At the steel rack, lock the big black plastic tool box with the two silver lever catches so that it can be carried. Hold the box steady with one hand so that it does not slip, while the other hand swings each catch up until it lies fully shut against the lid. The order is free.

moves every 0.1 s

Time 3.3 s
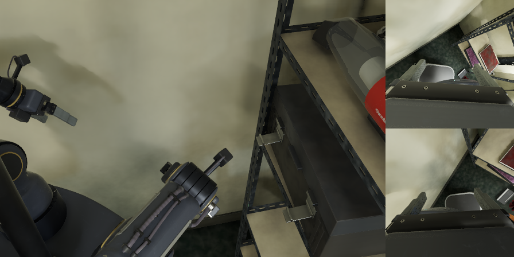C547 R497691381499582557575538446110e461623284 L414691433551583523581462455110e341623360

R500500502500500500460 L500501502500500500460
R504498501501500499460 L506500508500500500460
R507495498502501497460 L508498514501498499460
R514490495503501495500 L515496523501497498500
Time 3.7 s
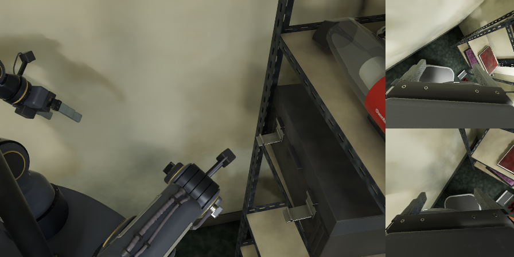C547 R500689381501581558576537446105e460625283 L418690438552582525581462456101e343621363

R523486495504502493500 L526494532502496497460
R527486496505502491460 L536494536502497496460
R527486495505503491467 L541494535502497495460
R526486495505503491500 L544495532501498494460
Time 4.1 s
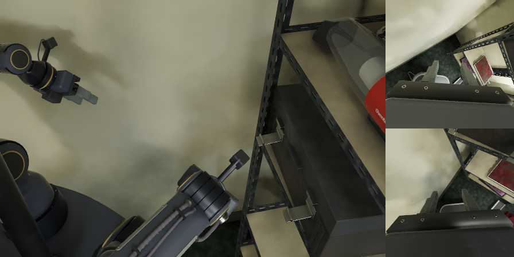C547 R511683378513576564578532447050e457628280 L433688451555579529581458459043e350610382

R528484495506503491500 L548496529501499493460
R528484496506502491500 L551498524500499492464
R528485495505502491500 L552500517500500492500
R527486496505503491500 L554503511499500491500
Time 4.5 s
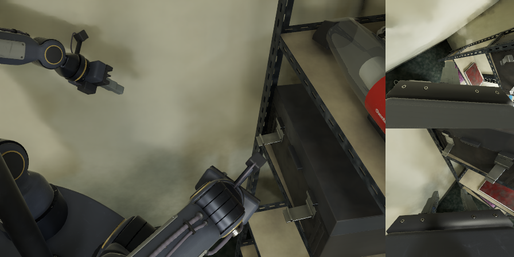C547 R523676375524568569580526447050e456631278 L454687459562573529577450460000e360605404

R526487496506503491500 L555505508498500490500
R526487496506503491500 L554506505497501490500
R528487495506503491500 L554507502496501490500
R530487496506503492500 L554509498495501490500
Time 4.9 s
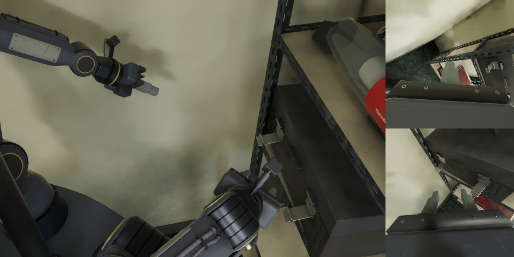C547 R534671372535557574581521446050e458633276 L478690460572565525569438462000e374606424

R530488496506503492500 L553510493494501490500
R529488496506503491500 L552511489494501490500
R527489496505503491500 L551510486493501490500
R527490497505503491500 L550511483492501490500
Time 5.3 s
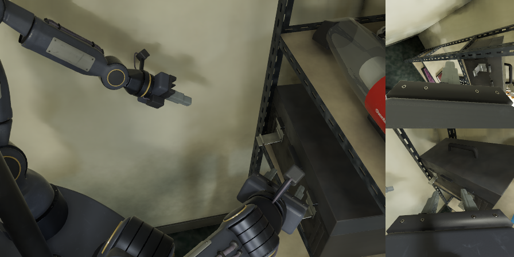C547 R547666370544546577581515444050e463635273 L500694455581557518559426468000e391610435

R527493497505503491500 L548513481491502489500
R527495497505503491500 L548516477490502489500
R527497498505502491500 L548518475490501490500
R527500499504502491500 L545518471489501490500e546527515
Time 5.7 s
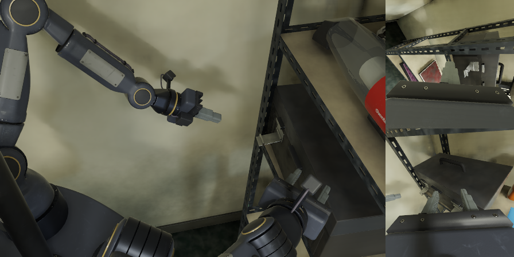C547 R558664368552534578581509442050e470639270 L520701444588546509547414478000e408619446

R529502499504502491500 L541519469488501490500
R528503500503502492500 L535519469488501490500
R525504499502501493500 L529518471488501492500
R520504500500501495500 L522515476489501493500
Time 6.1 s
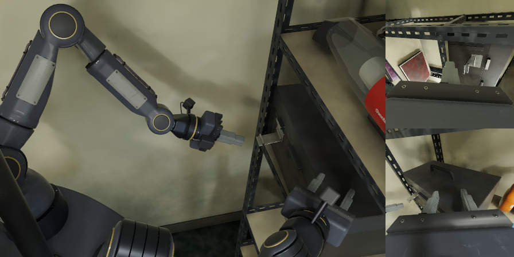C547 R570666367557525579581502441050e481644267 L534708431593536501536407494000e424633452

R514502501500501497500 L516510481492500495500
R508500503 L510506488495500497500
R503500502 L504502495
hold
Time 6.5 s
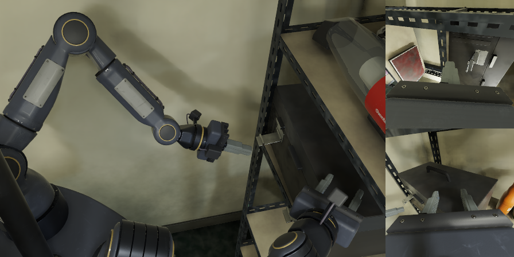C547 R573666368558524578580501441050e485645267 L538710427595532499532405499000e429639454

hold
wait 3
R499499502 L499501503
R499499503
hold
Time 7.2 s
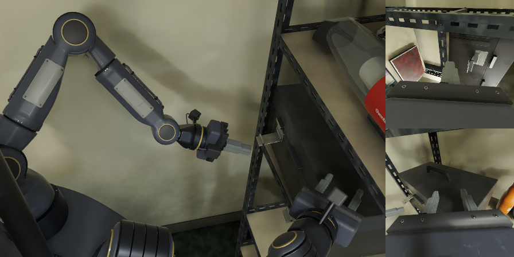C547 R573666368558524578580501441050e485645268 L538710427595532499532405499000e429640454

hold
R500501502
R502506504
R504511506
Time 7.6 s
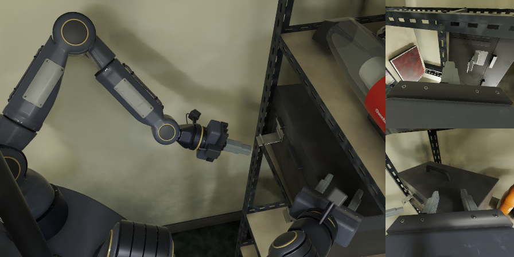C547 R574668369558524578580501440050e486645268 L538710427595532499532405499000e429640454

R504514506
R503514505 L501500501
R501511503 L505499501
R500510503 L510497502
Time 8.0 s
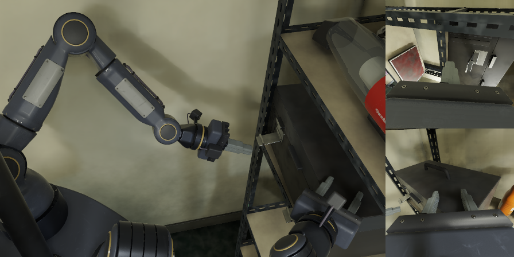C547 R575671370558522578580500440050e489647267 L538710427595532498532405499000e430639454

R499511502 L515493502
L517488501
L508482500
R498511502497499502500 L498476501
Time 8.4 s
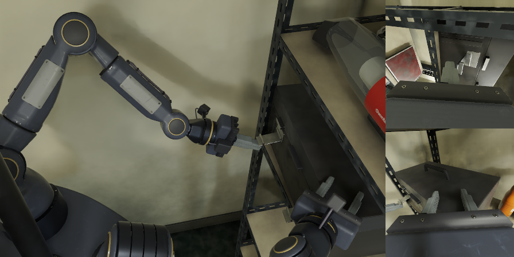C547 R575671370559520578580500440050e490649267 L543704427595532499532405499000e431637451

L494472501
R498511503 L498470502
L503471501
L507474501
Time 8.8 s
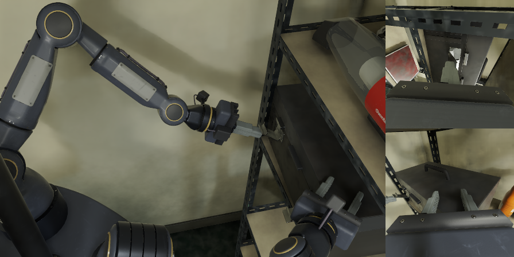C547 R575671370558520579580500440050e490649266 L543692427595532499532405499000e426629447

L511479502
L514484504
L514488504
L511493504
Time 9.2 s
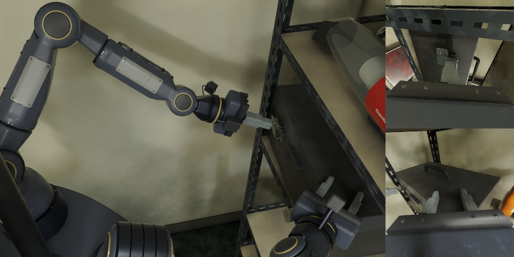C547 R575671370558520579580500440050e490649266 L548685427595532498532405499000e427626444

L507496504
L505498503
hold
hold
hold
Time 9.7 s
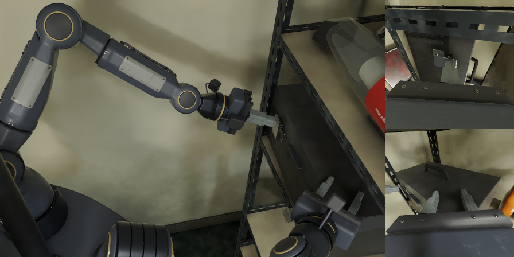C547 R575671370558520579580500440050e490649266 L550684428595532499532405499000e428627443

L492502498
L483504492
L477509479499501499500
L478516465499502499500
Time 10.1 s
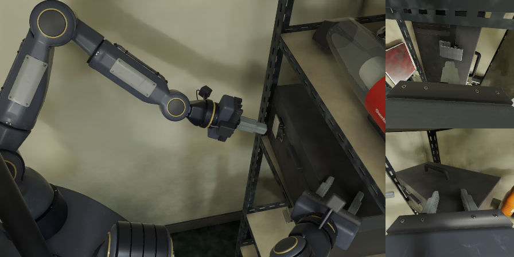C547 R575671370558520579580500440050e490649266 L543687421595531497531405500000e425625443

L483521457499502499500
L490522455e522498478
L495525453
R498511502 L499527452
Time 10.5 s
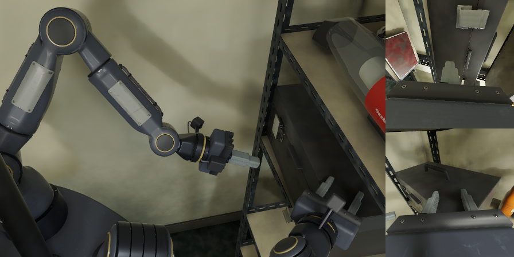C547 R575671370558520579580500440050e490649266 L539696401595531496531405500000e432624436

L501526452
L502523452
L507520457499501500500
L513518462
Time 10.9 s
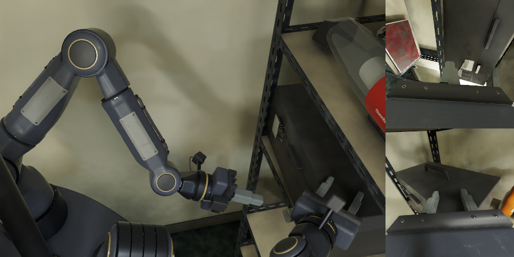C547 R575671370558520579580500440050e490649266 L541706382595531495531405500000e446629424

L519514470499501499500
L523508479499502498500
L524501490
L522494496499501500500
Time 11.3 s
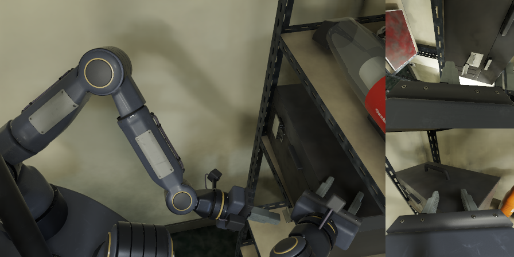C547 R575671370558520579580500440050e490649266 L550708373595529493529404500000e454636418

L511486499
L499479500
L494475500
L496474501
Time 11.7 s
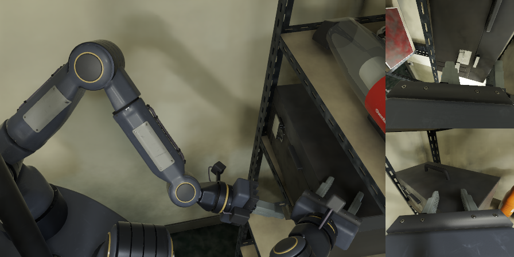C547 R575671370558520579580500440050e490649266 L550699373595529493529404501000e451631416

L502473501
L507474502
L513477503
L516482504
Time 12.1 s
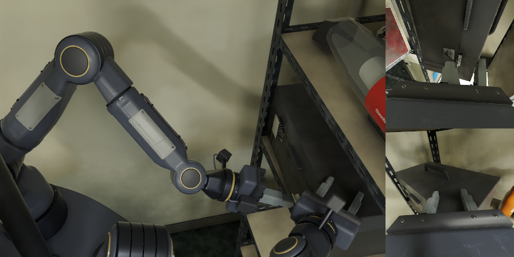C547 R575671370558520579580500440050e490649266 L554688373595529493529404501000e446625414

L514488503
L511492504
L508495504
L505498503
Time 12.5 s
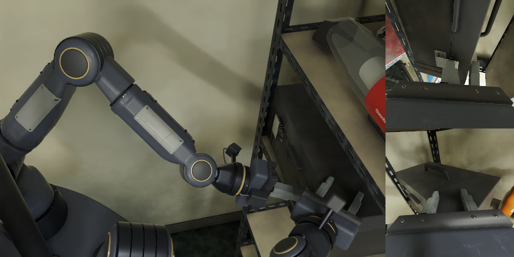C547 R575671370558520579580500440050e490649266 L558685374595529493529404501000e446625413

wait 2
L500501501
hold
R498510502496500503530 L499500501500500500540
R496504498 L491499502500500500540
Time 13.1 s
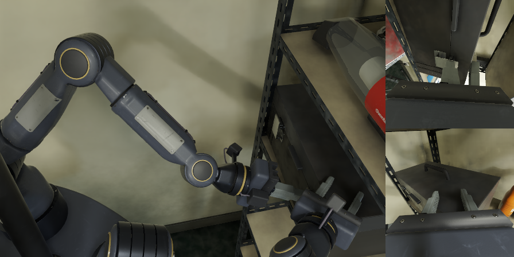C547 R575671370559521578580500440050e490649267 L558685374595529493529404501000e446625413

R493497492497501502500 L480497502500500500540
R488487484498501500500 L469491503500500500540
R484479477499502499500 L461485505500500500540
R482478472 L459481506500500500540
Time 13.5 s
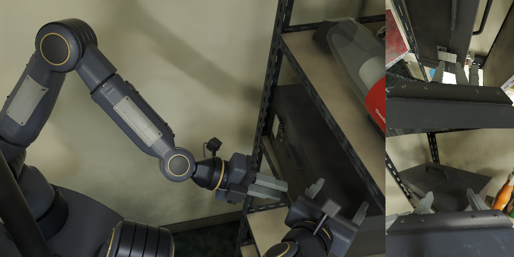C547 R570665361560522577579499438080e479648265 L545680375595529493529404500031e438618415

R482479471500502500500 L461481506500500500540
R484479473 L471485505500500500540
R486480477500501499500 L481491505499499500528
R489484482 L491496504
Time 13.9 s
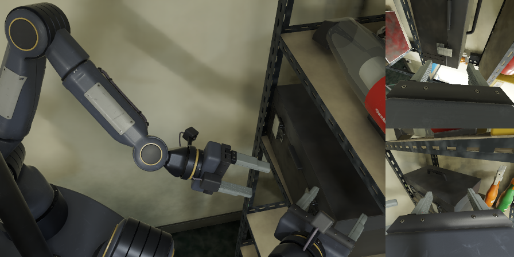C547 R563657350562522576578499437080e464653264 L534675376595529493529404501080e426611417

R492489489 L497500503500500500500
R496495495 L500501502
hold
hold
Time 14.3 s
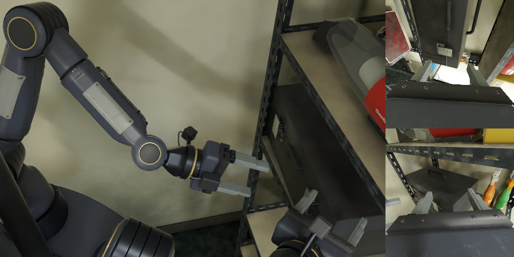C547 R562655347562522576578499437080e460655263 L534675376595529493529404501080e425611417

hold
R499500502499500500500
hold
hold
hold
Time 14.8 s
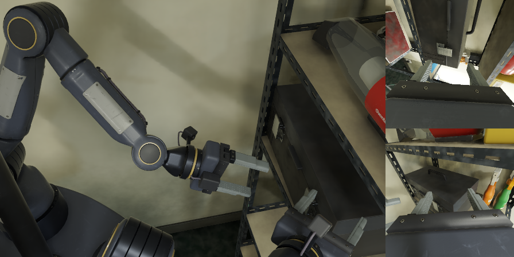C547 R562655348562522576578498437080e460654264 L534675376595529493529404501080e425611417

R500500502
hold
hold
hold
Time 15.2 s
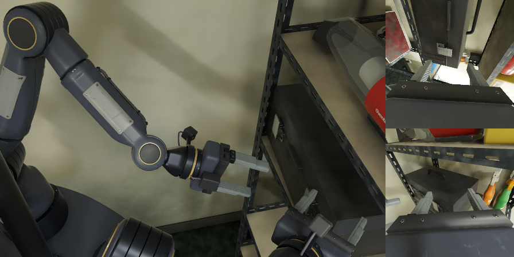C547 R562655348562522576578498437080e460654264 L534675376595529493529404501080e425611417

hold
hold
hold
hold
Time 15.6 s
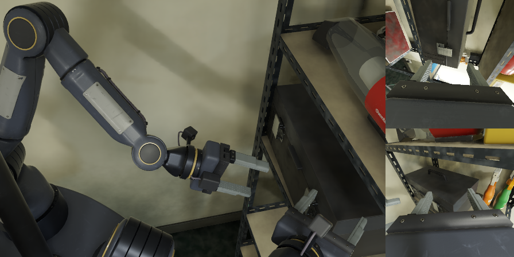C547 R562655348562522576578498437080e460654264 L534675376595529493529404501080e425611417

done
